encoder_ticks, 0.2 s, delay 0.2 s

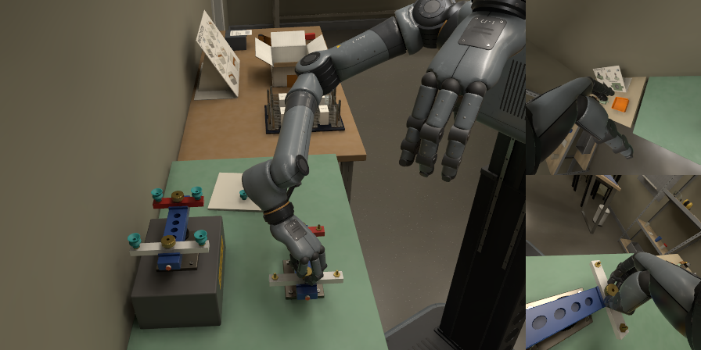R joints 53 42 -62 83 100 -62 -62, 556 -63 110, -1 0 -100, -18 98 0, 19, tips 16 28 123, 25 64 124, 6 63 124, -13 40 59. L joints 112 79 -77 90 -93 90 -129, 574 218 588, 0 0 -100, -95 -31 0, 96, tips 17 13 122, 29 -106 123, 6 -107 125, -18 -107 121. Torso joints 815. Base. Camera 982 519 875, -40 -71 -58, -85 52 -4
2649,2522,1343,2994,3182,1344,1339,19,16,28,123,25,64,124,6,63,124,-13,40,59,3321,2948,1177,3067,986,3076,583,96,17,13,122,29,-106,123,6,-107,125,-18,-107,121,815,0,0,2048

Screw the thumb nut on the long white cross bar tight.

2527,2610,1325,3219,2727,1557,2067,4,19,43,119,24,58,122,6,56,121,-13,42,57,3321,2950,1177,3071,985,3075,585,96,17,13,122,29,-106,123,6,-107,125,-18,-107,121,815,0,0,2048
